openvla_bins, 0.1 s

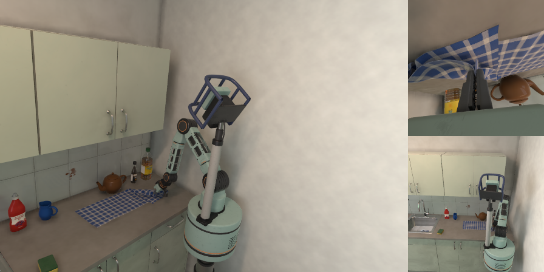R -372 429 1853, -61 62 49, -56 10 -82, 2. Camera 1982, 14 -94 -31

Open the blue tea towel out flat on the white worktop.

128 119 130 120 137 134 12
